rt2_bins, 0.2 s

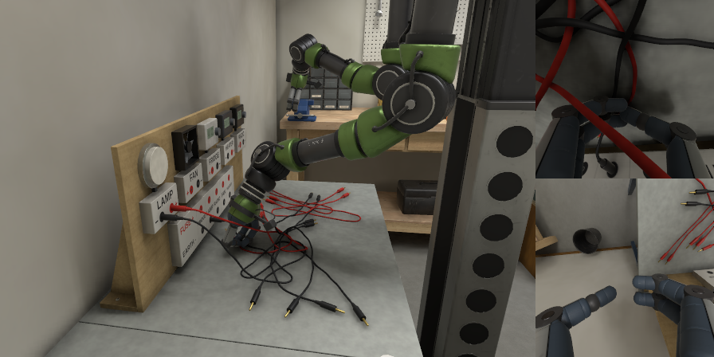R 383 -461 1054, 20 0 -98, 0 100 0, 19, tips 0 -19 129, 12 18 131, -12 18 131. L 451 111 803, 24 -20 -95, 45 89 -7, 0, tips 0 3 130, 12 -6 130, -12 -3 132. Base. Camera 225 874 1252, 18 -93 -33, -98 -18 -2

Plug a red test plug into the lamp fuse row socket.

0 128 128 128 128 128 128 215 128 128 128 128 128 128 128 128 128 127 132 128 128 128 128 255 128 128 128 128 128 128 128 128 128 128 128 128
